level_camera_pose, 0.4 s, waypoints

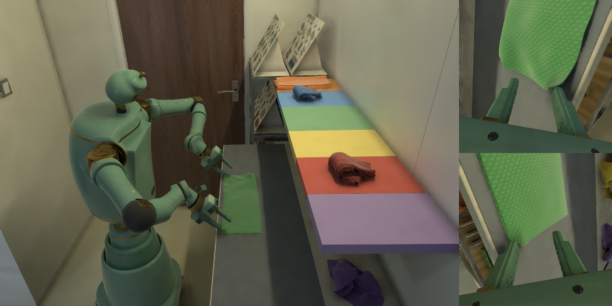R -51 869 1007, 72 70 -2, 70 -72 -1, 45. L -42 869 1395, 71 70 -2, -70 71 2, 45. Base. Camera 1767, -2 49 87, 100 3 0
R487717502572570498570428499045 L489717599571570498430571502045 B500500500

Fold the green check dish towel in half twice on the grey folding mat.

R484714502565576499576435499045 L486714599565576498424565502045
